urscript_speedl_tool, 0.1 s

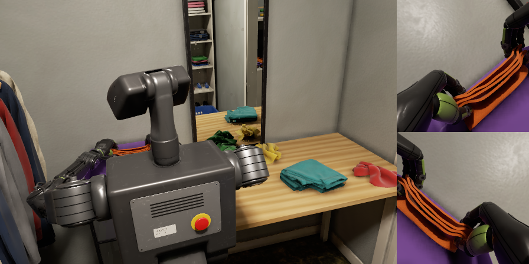R -278 641 1324, -36 73 58, -39 -68 62, 11, tips 16 33 125, 21 59 126, 3 58 125, -12 52 121, -27 54 109. L -439 639 1290, 9 73 68, -10 69 -72, 11, tips 16 -32 125, 21 -60 126, 4 -57 126, -13 -52 122, -27 -54 109. Base. Camera 1580, -2 40 92, 100 6 0

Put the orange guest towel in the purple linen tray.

speedl(in_tool([0.013, -0.064, 0.007, 0.09, 0.03, 0.03]), a=5) # right
rq_move(255) # right
set_thumb([0.000, 0.000, 0.000]) # right
set_index([0.000, 0.000, 0.000]) # right
set_middle([0.000, 0.000, 0.000]) # right
set_ring([0.000, 0.000, 0.000]) # right
set_little([0.000, 0.000, 0.000]) # right
speedl(in_tool([0.010, 0.061, 0.009, -0.07, 0.05, -0.04]), a=5) # left
rq_move(255) # left
set_thumb([0.000, 0.000, 0.000]) # left
set_index([0.000, 0.000, 0.000]) # left
set_middle([0.000, 0.000, 0.000]) # left
set_ring([0.000, 0.000, 0.000]) # left
set_little([0.000, 0.000, 0.000]) # left
set_base([0.000, 0.000, 0.00])
